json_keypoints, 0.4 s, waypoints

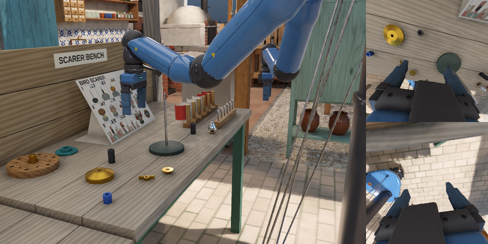R 242 -703 126, 0 0 -100, 0 -100 0, 94. L 621 -13 200, 6 -1 -100, -2 -100 1, 94. Base. Camera 77 982 464, 33 -90 -27, -94 -34 -2
{"right": {"points": [242.2, -703.5, 245.7, 242.1, -646.5, 125.8, 242.1, -760.5, 125.7]}, "left": {"points": [614.5, -11.9, 319.8, 619.8, -69.7, 200.3, 622.5, 44.3, 199.6]}, "base": [0.0, 0.0, 0.000]}

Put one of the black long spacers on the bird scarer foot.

{"right": {"points": [241.9, -703.3, 245.8, 241.9, -646.3, 125.8, 241.9, -760.3, 125.8]}, "left": {"points": [611.3, 29.0, 236.4, 658.8, -21.5, 132.3, 674.6, 46.8, 130.0]}}
